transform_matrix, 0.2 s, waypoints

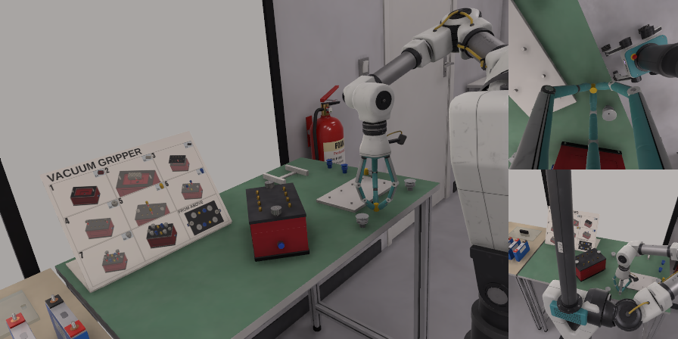R 373 -142 34, 1 0 -100, -58 82 0, 10, tips 0 -12 199, 10 6 200, -10 6 199. Base. Camera -188 721 517, 74 -59 -33, -66 -74 -13
matrix: -0.818 -0.576 0.007 0.373 -0.576 0.818 0.000 -0.142 -0.006 -0.004 -1.000 0.034; gripper: 0.010; thumb: 0.000 -0.012 0.199; index: 0.010 0.006 0.200; middle: -0.010 0.006 0.199
base: 0.000 0.000 0.000

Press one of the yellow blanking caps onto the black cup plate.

matrix: -0.792 -0.602 0.103 0.377 -0.603 0.798 0.023 -0.133 -0.096 -0.044 -0.994 0.073; gripper: 0.000; thumb: 0.000 -0.002 0.195; index: -0.004 -0.002 0.194; middle: 0.004 -0.002 0.194
